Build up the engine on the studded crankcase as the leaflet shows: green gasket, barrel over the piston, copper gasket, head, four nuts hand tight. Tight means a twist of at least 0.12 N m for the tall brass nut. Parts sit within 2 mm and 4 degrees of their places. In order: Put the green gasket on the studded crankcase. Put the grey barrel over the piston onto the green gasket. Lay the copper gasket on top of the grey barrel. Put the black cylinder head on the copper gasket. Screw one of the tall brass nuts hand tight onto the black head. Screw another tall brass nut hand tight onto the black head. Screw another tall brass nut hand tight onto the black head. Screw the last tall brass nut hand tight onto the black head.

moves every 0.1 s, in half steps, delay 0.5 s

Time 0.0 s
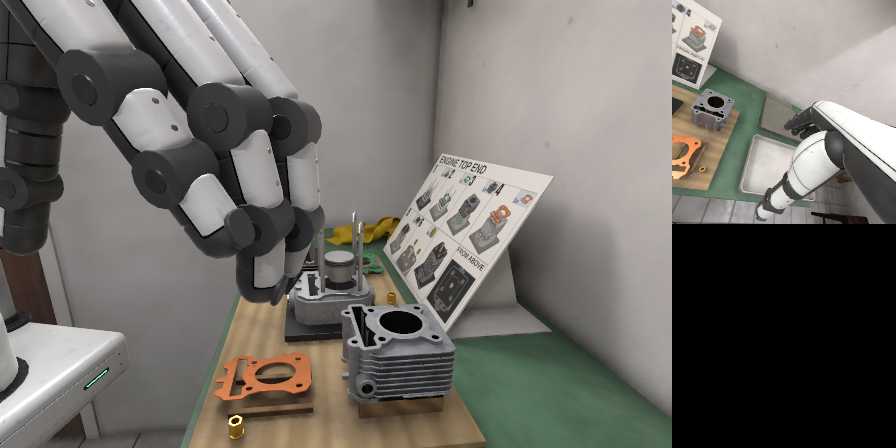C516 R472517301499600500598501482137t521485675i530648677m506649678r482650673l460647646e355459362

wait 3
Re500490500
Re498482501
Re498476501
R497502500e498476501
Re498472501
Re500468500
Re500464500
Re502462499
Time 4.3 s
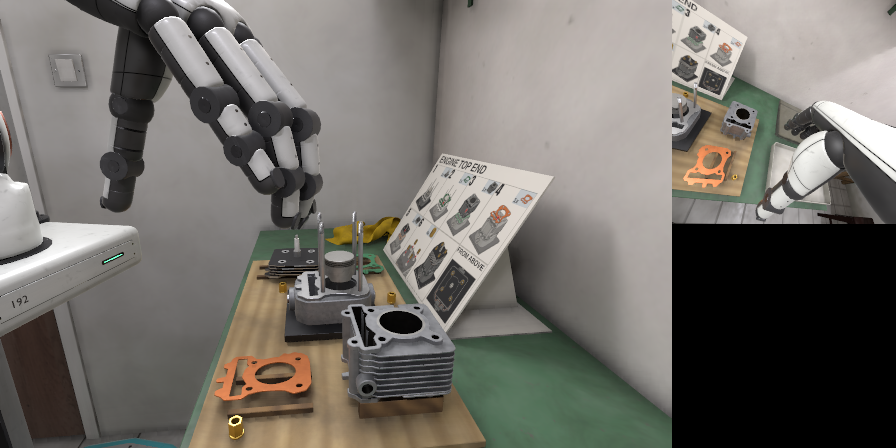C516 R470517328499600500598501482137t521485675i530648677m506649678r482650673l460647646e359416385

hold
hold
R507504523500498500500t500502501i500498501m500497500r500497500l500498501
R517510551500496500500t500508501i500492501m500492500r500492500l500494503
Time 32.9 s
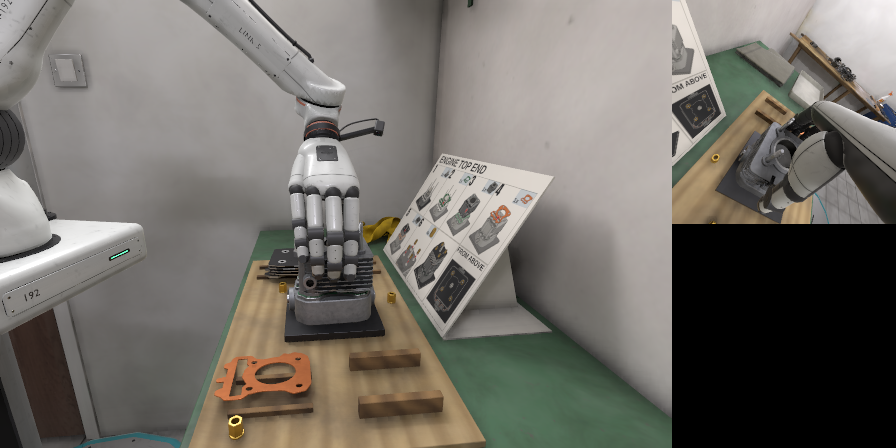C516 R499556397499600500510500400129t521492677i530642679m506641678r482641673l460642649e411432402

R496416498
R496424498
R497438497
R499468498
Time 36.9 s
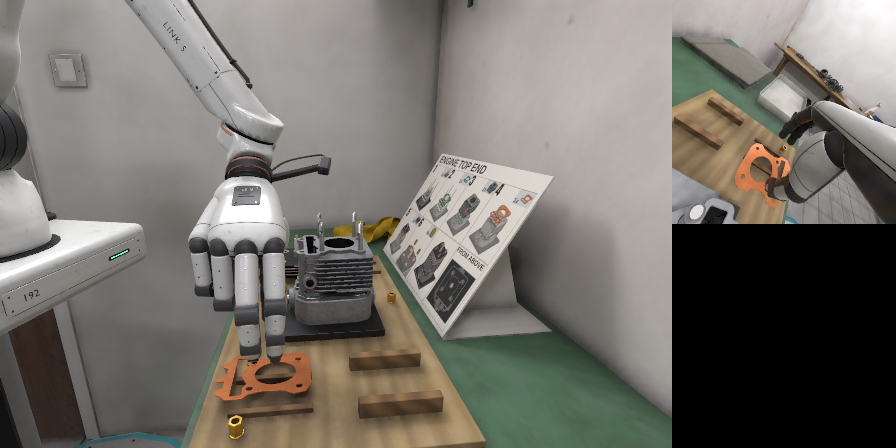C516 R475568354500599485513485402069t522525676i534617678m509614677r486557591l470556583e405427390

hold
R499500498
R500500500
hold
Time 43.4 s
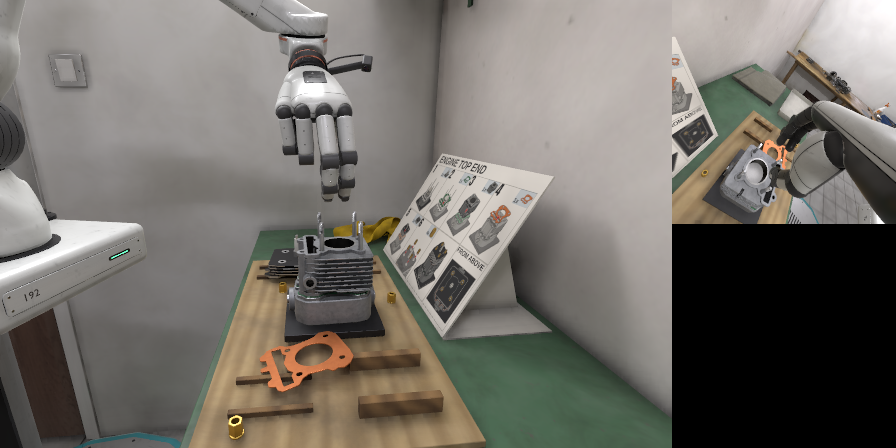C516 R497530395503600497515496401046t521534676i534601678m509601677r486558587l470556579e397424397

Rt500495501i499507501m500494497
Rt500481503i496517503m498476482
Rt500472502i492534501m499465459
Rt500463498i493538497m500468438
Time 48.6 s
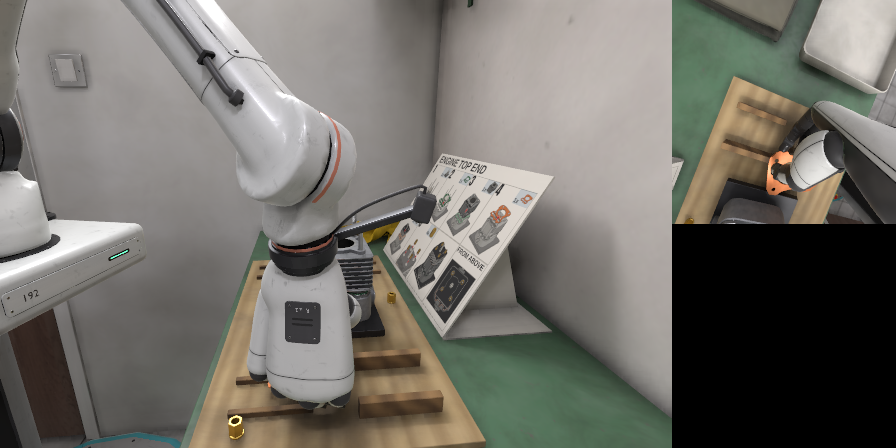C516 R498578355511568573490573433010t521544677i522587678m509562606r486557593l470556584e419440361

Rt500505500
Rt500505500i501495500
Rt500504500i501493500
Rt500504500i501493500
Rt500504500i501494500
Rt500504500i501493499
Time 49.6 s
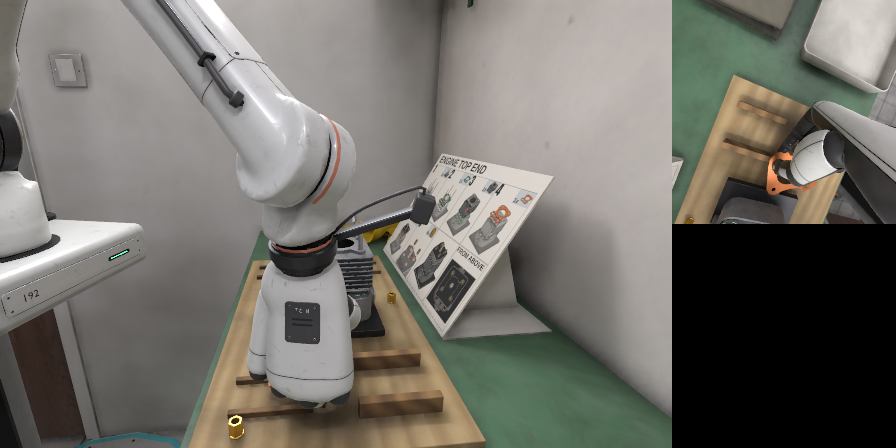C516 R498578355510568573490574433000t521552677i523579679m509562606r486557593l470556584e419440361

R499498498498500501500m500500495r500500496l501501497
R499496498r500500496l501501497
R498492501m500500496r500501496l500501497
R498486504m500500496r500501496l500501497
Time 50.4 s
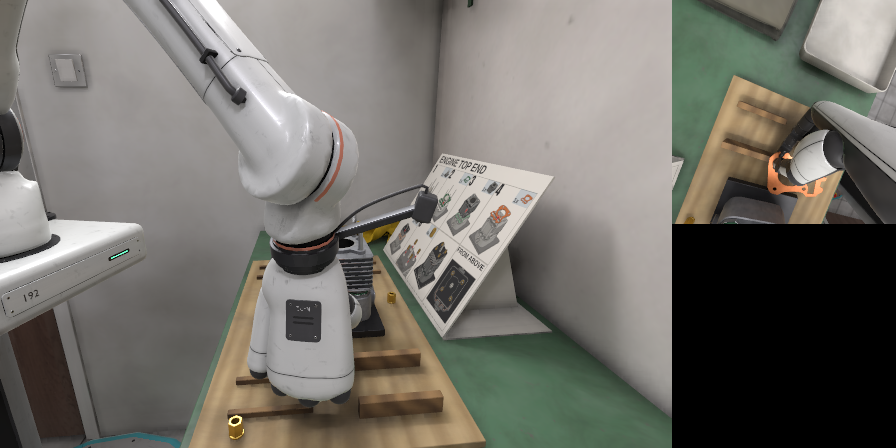C516 R498577355510568573490573433000t522554676i524574677m509561597r486557586l470558578e419440361

R500476506
R501474507t502517494m500502498r499502498
R501474507
R500470503
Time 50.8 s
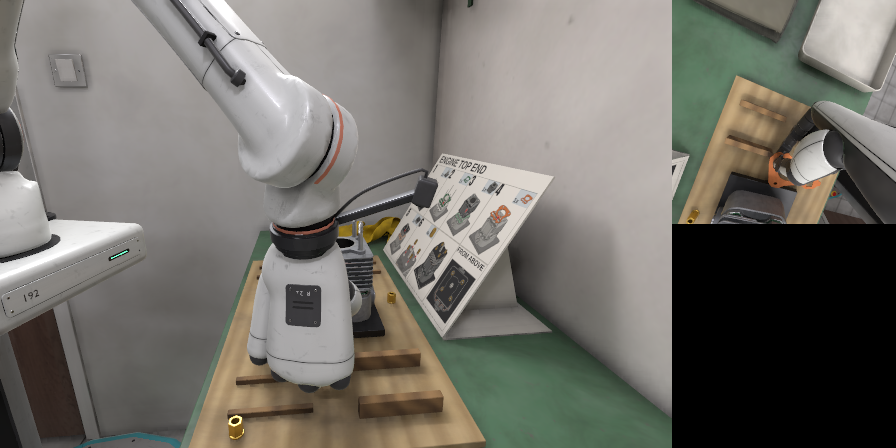C516 R498574356510568573490573433000t522555676i524573677m509562593r486558582l469559575e418439362

R497468497
R497466487
R496466480
R496464477
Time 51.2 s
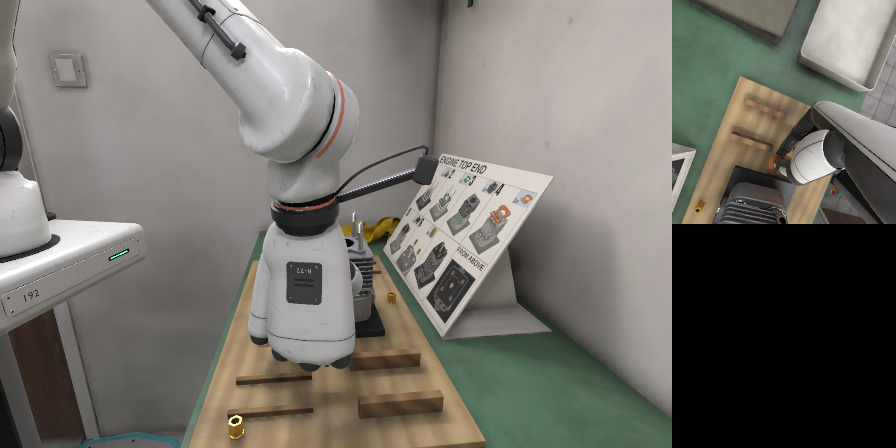C516 R499568357510568572490573432000t521555676i524572677m509564590r485560580l469560573e415436364

R495466478
R496466477
R496468477t504517494i502488496m500500499r500501499
R496480485
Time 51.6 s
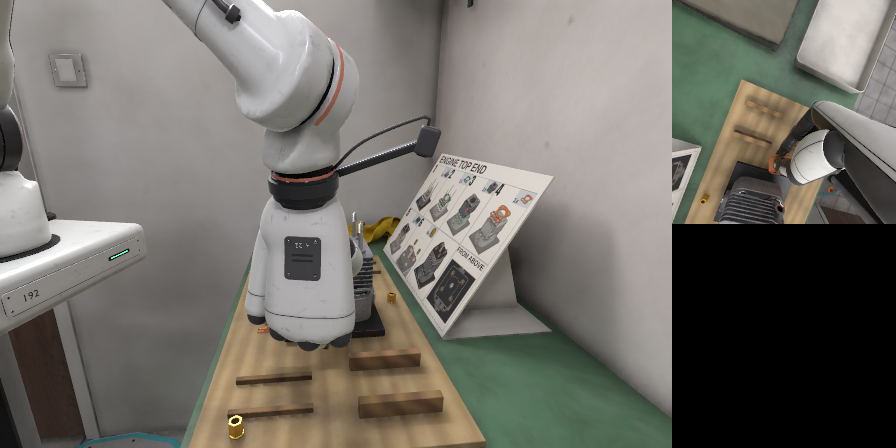C516 R498562355510568572490573432000t521555676i524572677m509564590r485560580l469560572e413434365

hold
R498498501
hold
R498494501
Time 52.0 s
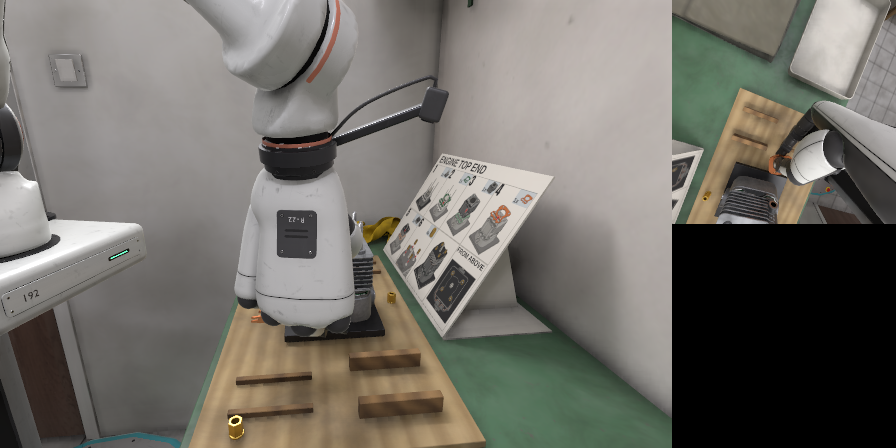C516 R498554350510568572490573432000t521555676i524572677m509564590r485560579l469560572e409432364

R498474501
R500448500
R500426500
R497416500
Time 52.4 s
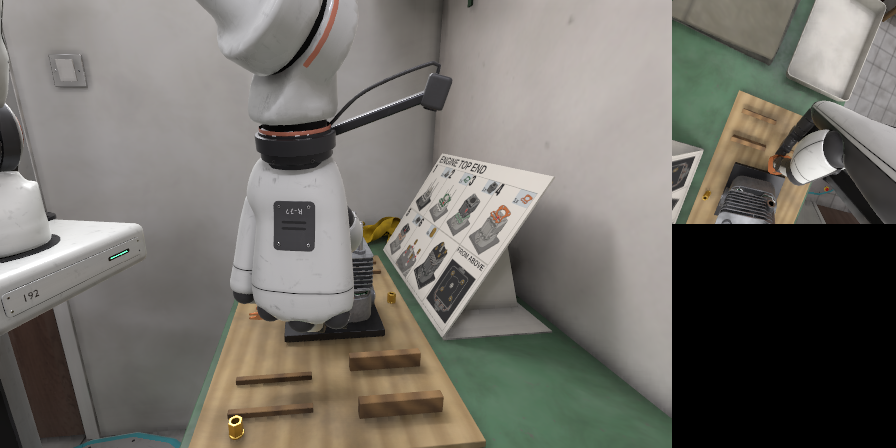C516 R498553349510568572490573433000t522555676i525572677m509564589r486561579l469560572e409432364

R498410501
R498408501
R498410504
R499410508500498500500
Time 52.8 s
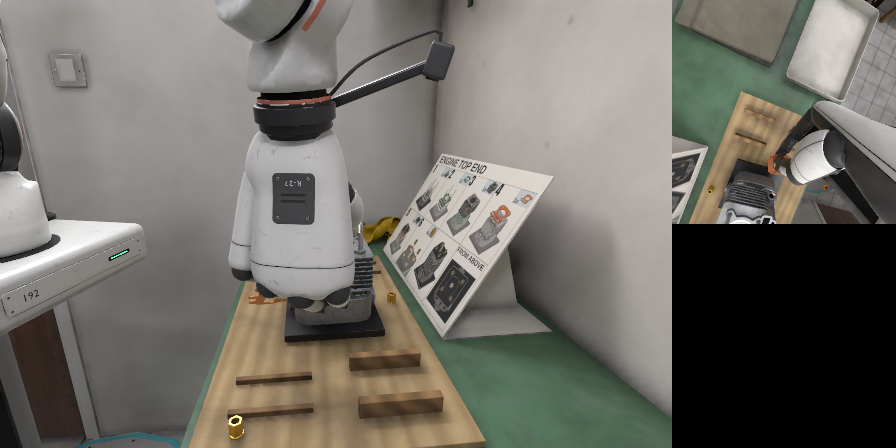C516 R498546349511568572490573432000t522555676i525572677m509564589r486561579l469560572e407430365

R502414521494496500500
R507420539490496498500
R510440562483494496500
R515456579476494494500
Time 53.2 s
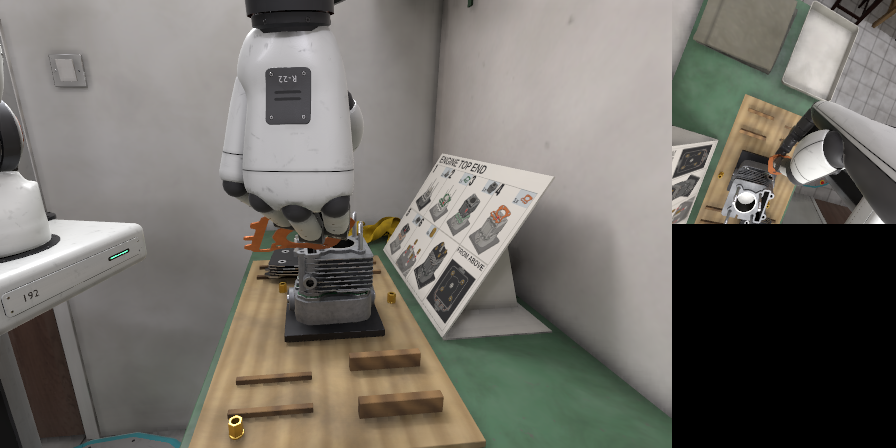C516 R498524349511569572489573432000t522555676i525572677m509564589r486561579l469560572e399425368

R516474591474494494500t504518494i501488495r500501500
R515488592474494494500
R515494592475494492500
R515496592475494492500
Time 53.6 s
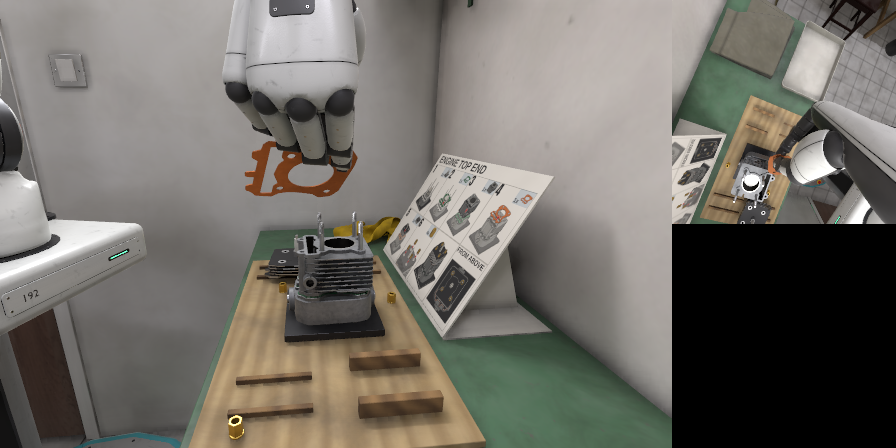C516 R499508357511574566493567426000t522555676i525572677m509564589r486561579l469560572e393422374

R516496594475494492500
R516498594474496491500
R515498592475498489500
R512498592475498489500
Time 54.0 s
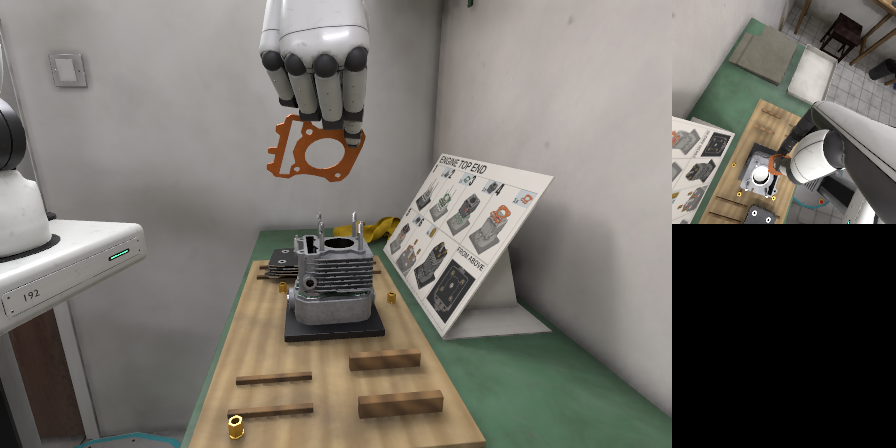C516 R503506373512585552498552415000t522556676i524573677m509564589r486561579l469560572e389420381

R515498592475496489500
R514498591477496491500
R514500591478498490500
R514500591477500488500
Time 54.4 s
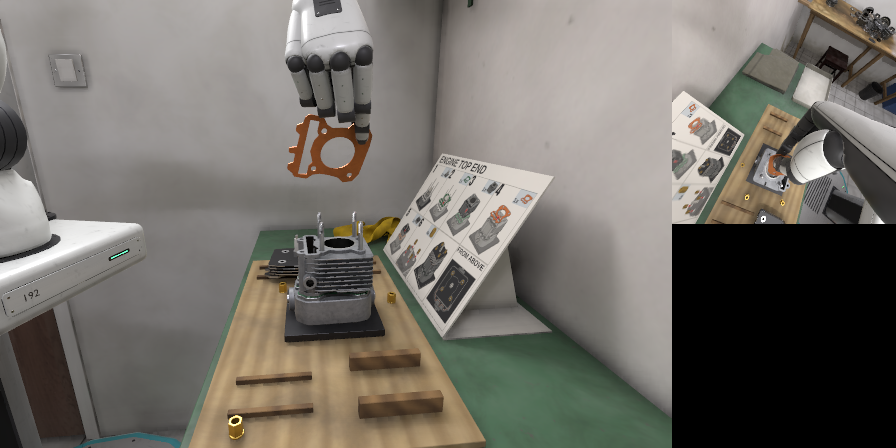C516 R508506395517593532504531405000t522556676i524573677m509564589r486561579l469560572e389420389

R514502591477500488500
R515502592477500488500
R514510588476500487500
R513520583476500487500
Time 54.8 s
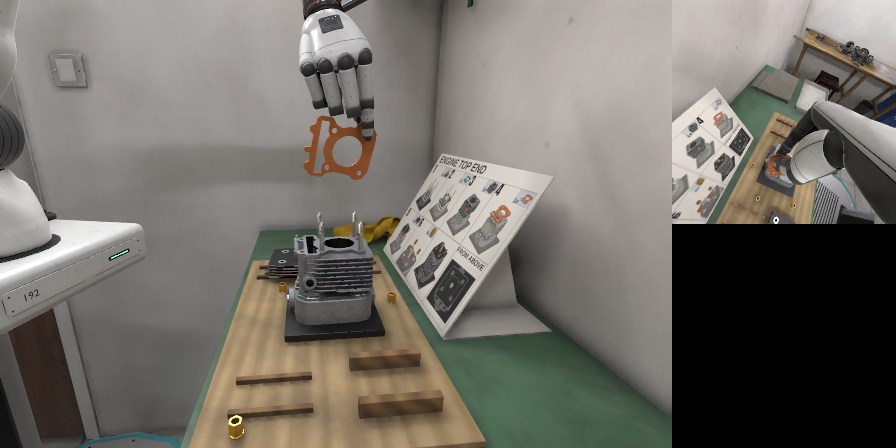C516 R511505414524596513508512401000t522556676i524573677m509564589r486561579l469560572e394423398

R510542578476502487500
R509562560477502485500
R504580539478502487500
R501586520483502489500
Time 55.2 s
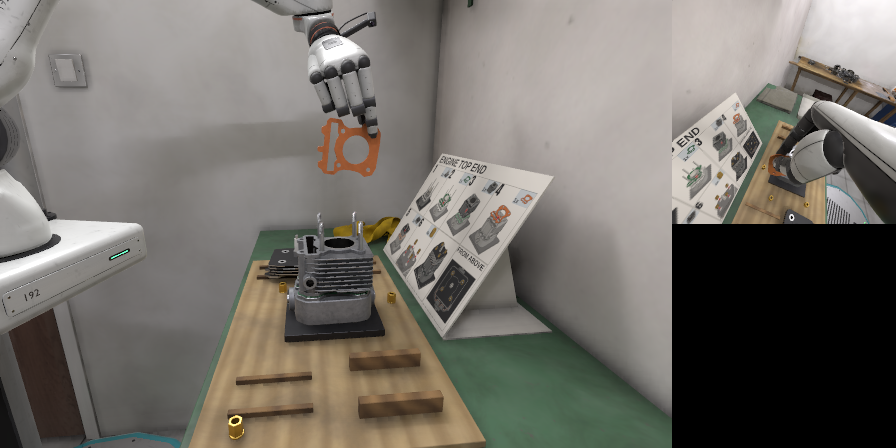C516 R515505431532595497508495400000t522556676i524573677m509564589r486561579l469560572e400428408

R498590507485502489500
R497590500487502490500
R496590498488502492500t505517493i502488495
R496588501489502491500
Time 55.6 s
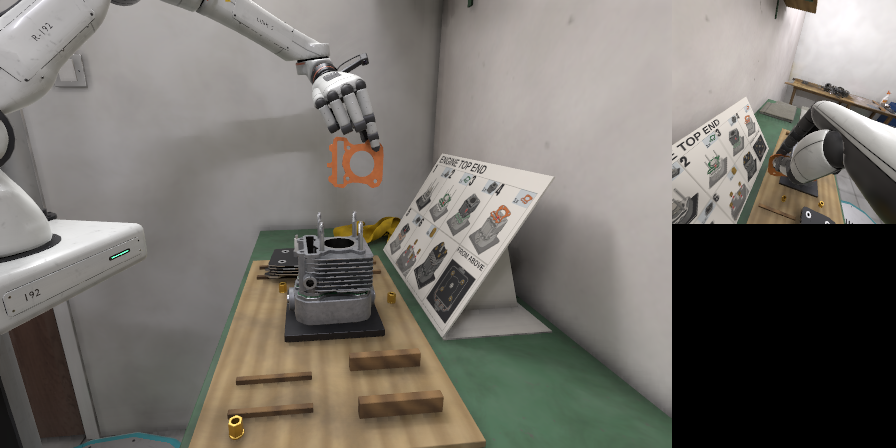C516 R518518447543588478504473404000t522556676i524573677m509564589r486561579l469560572e410442427

R496588501489502491500
R496588501488502492500
R497580500488502492500
R497562500491502492500
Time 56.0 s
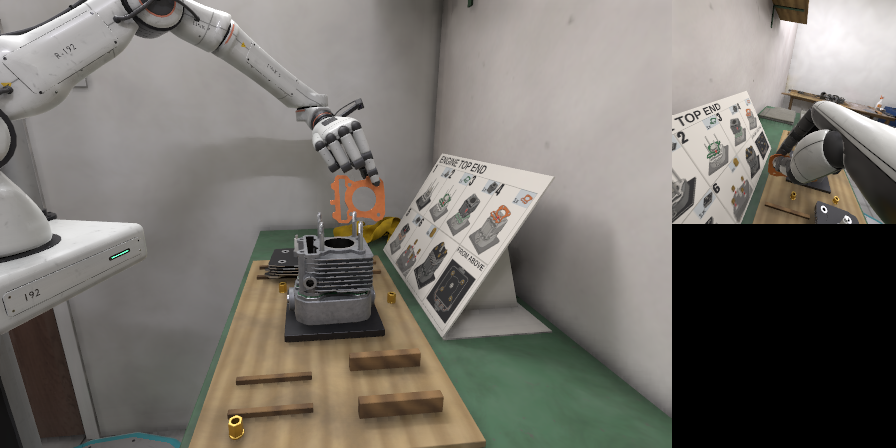C516 R518538448548581467500463407000t522556676i524573677m509564589r486561579l469560572e415453435

R496536498
hold
R499498498
hold
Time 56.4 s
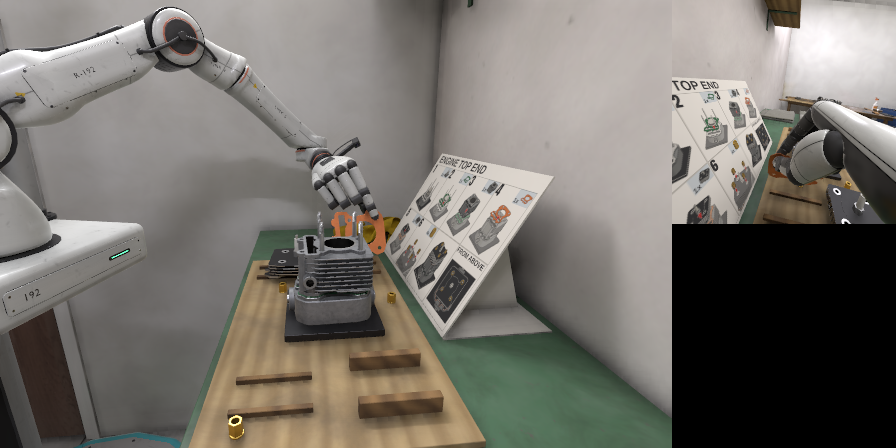C516 R518554448552575460496455411000t522556675i524573677m509564589r486561579l469560572e419464440

R499498498498498501500t505515495i502490496
R499502490497498505500t504513495i501492497
R501510483493498511500t504512496i501493498
R502514487495498510500t504511497i501493498
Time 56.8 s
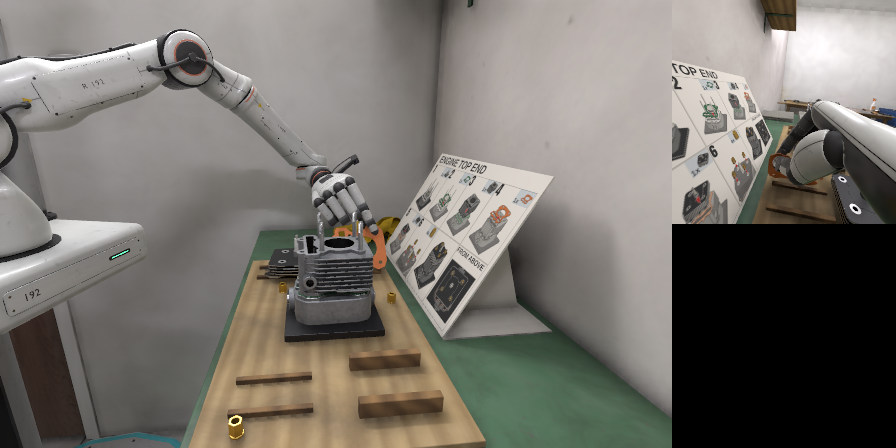C516 R518561448554572457494453412000t522556675i524573677m509564589r486561579l469560572e421473444

R500514497497498505500t503510497i501493498
R498512507t502509497
R494512515t502508497i501493497
R494510518
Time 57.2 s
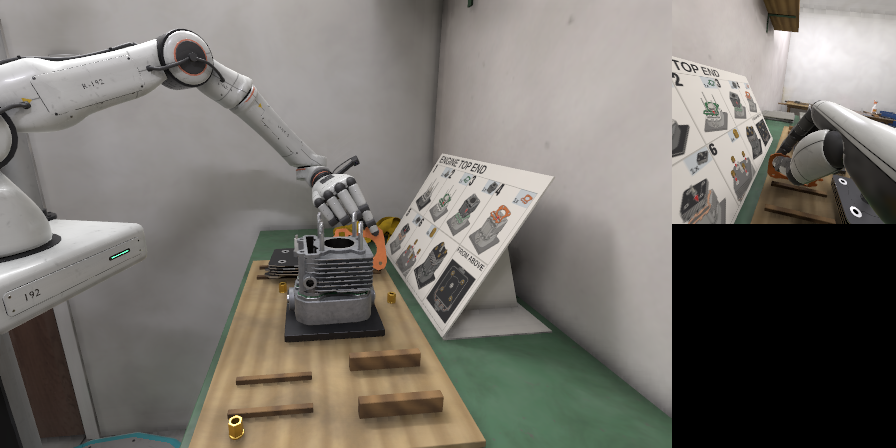C516 R519562446552573456496451413000t523556675i524574677m509564589r486561579l469560572e422473443

R494512518i501494498
R496514517
R494516515
R496516514
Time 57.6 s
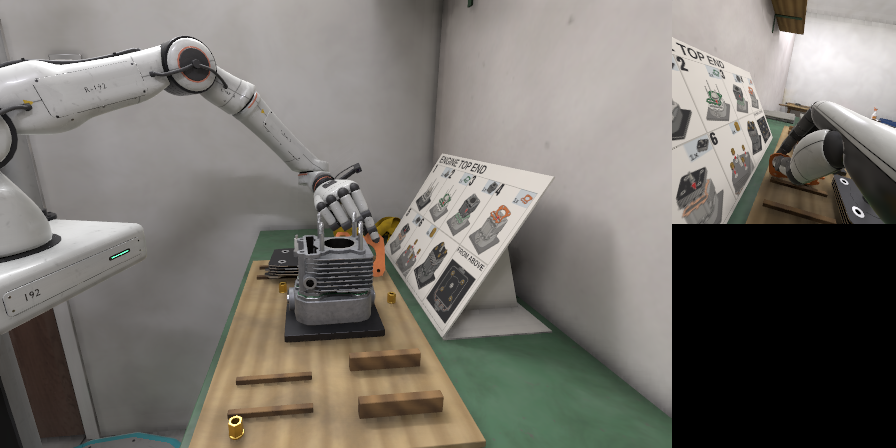C516 R519566447550574455499449414000t523557675i523574678m509564589r486561579l469560572e423477444

R498518513
R496518511
R495520510
R496520508
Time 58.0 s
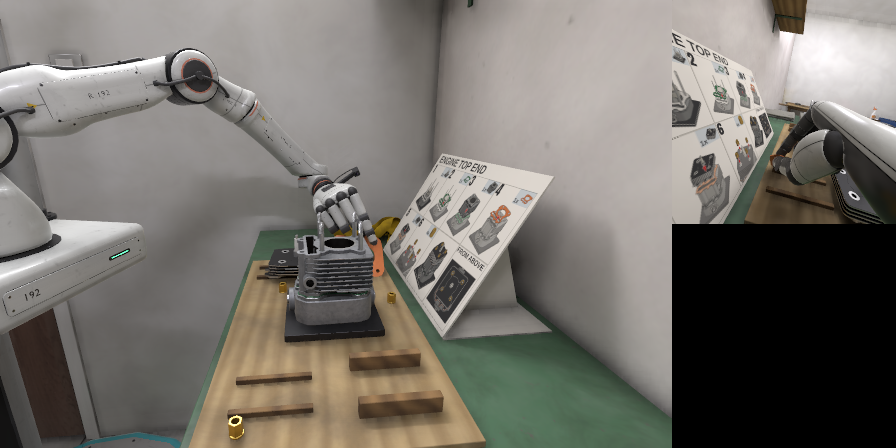C516 R518569451550574455499448414000t523556675i523575678m509564589r486561579l469560572e423480446

R496520508
R498518507
R498516504
R498512501
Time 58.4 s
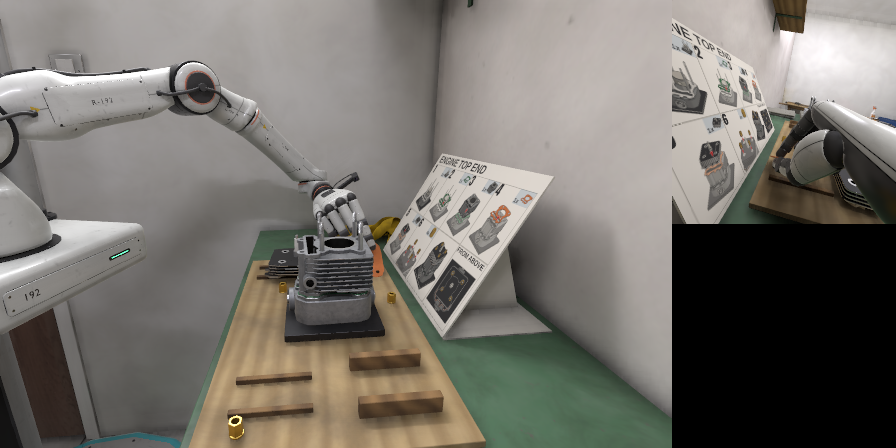C516 R517573454550574455499448414000t522555676i524575678m509564589r486561579l469560572e423485448

hold
hold
hold
Rt502507498i500495498
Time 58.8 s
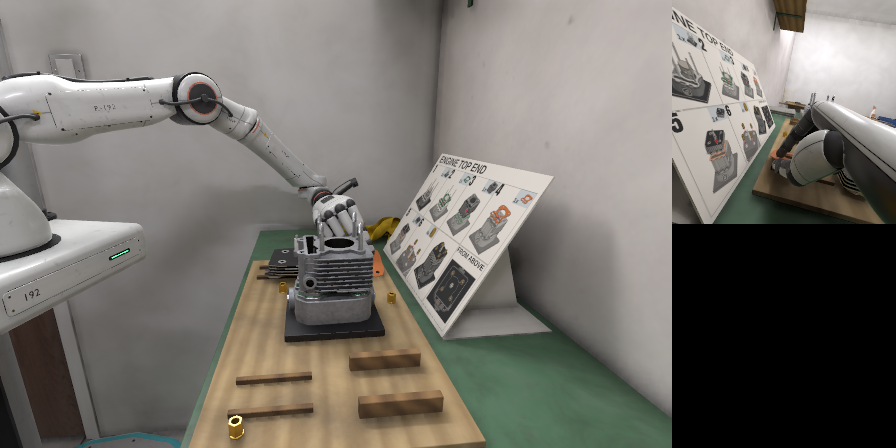C516 R517577456550573454499448415000t521552676i523576678m509564589r486561579l469560572e423490449

Rt500501500i500499500
Rt500499500i500501500
Rt501499500i500502500
Rt501499500i500502500
Rt501498500i500503500
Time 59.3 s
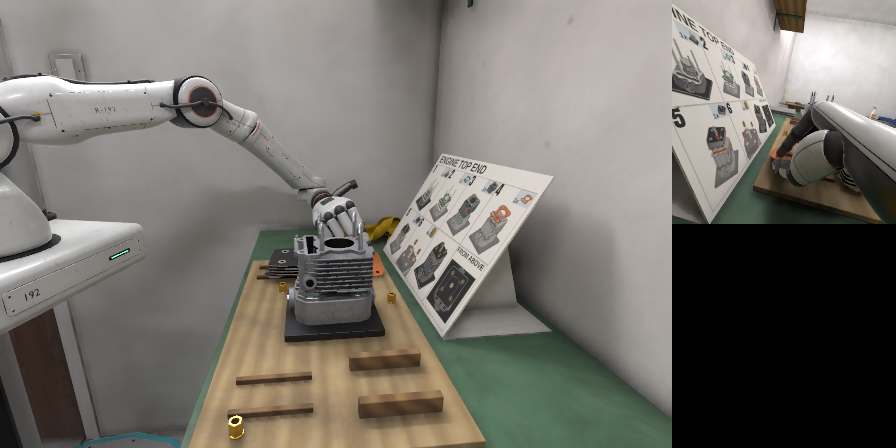C516 R517578456550573454499448415000t521551677i523577679m509564589r486561579l469560572e423492450

Rt500493499i498511499m500500503r500499502l500499502
Rt500489499i498515499m500498510r500497509l501497507
Rt500488499i498511499m500499507r500498506l500498505
Rt500489500i499504500m500496507r500496506l501498507
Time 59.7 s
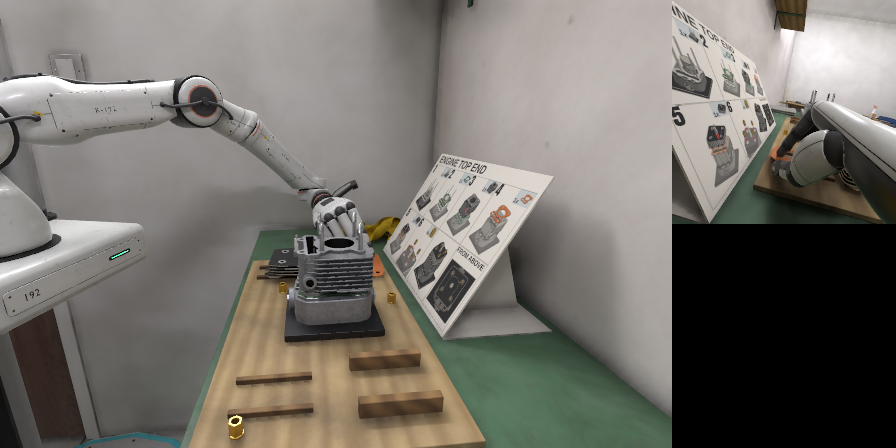C516 R517578456550574455499448414002t521549677i523579679m509564589r486561579l469560572e423491450

R497498500t499491501i500499501m500498506r500497505l501499506
R498498501501498502500
R498498504504498505500t498493502i500498500r500500503
R500498506505496506500m499501503r500501502l501500501
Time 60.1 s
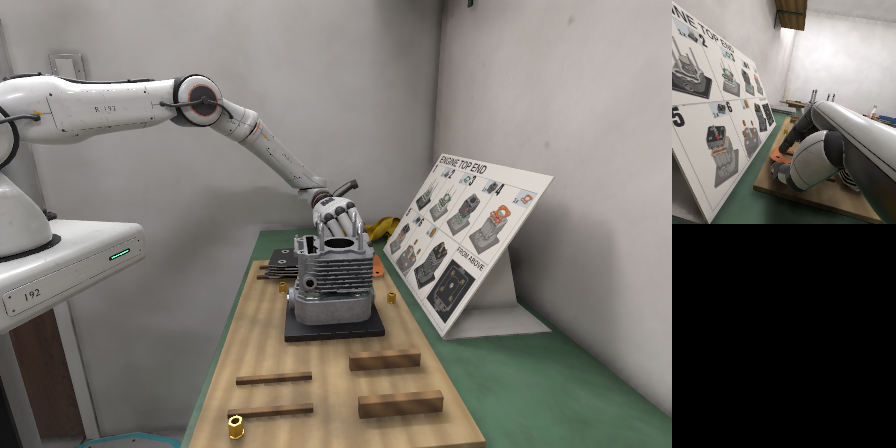C516 R517578456550574455499449414013t522543675i522592678m509562597r486559586l469557578e423491449

R500498506506496508500r500501502
R500500506506496508500t498494502r500501502
R500500506506496508500m500501502
R500500506508496506500
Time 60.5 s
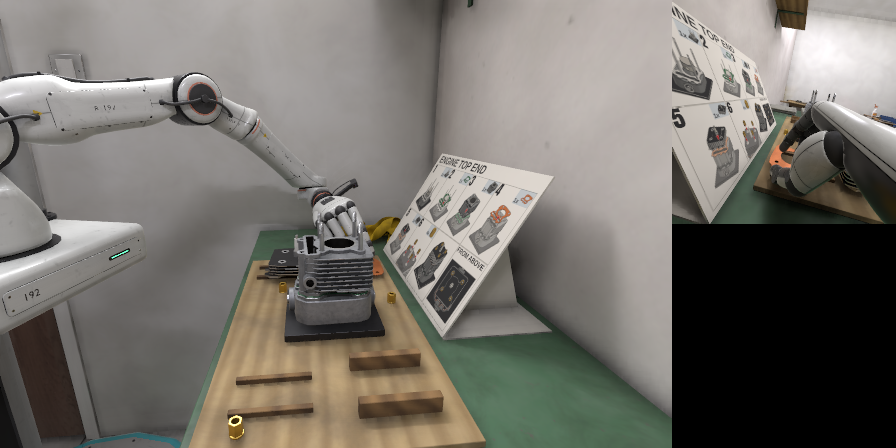C516 R517578456550575456500449414015t522540675i522592679m510560602r486556591l470556583e423490449

R500500506508496506500t497493502m500501501
R497500503504498505500
hold
R497502500t497493501
